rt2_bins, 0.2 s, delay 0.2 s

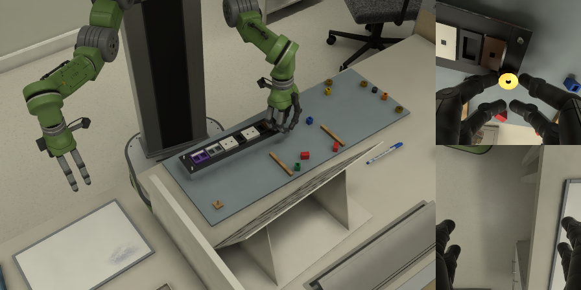R 407 -428 92, 0 0 -100, 97 25 0, 126, tips 18 -74 147, 18 74 147, -18 74 147, -18 -74 147. L 474 192 69, 13 5 -99, -39 92 0, 23, tips 19 19 146, 18 -19 146, -18 -10 144, -18 9 144. Base. Camera 1370 -361 1129, -63 24 -74, 37 93 -2

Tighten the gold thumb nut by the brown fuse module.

0 128 128 128 128 128 128 0 128 128 128 128 128 128 128 128 128 128 128 128 123 131 128 128 128 217 213 128 128 128 128 128 128 128 128 128 128 128 128 128 128 128
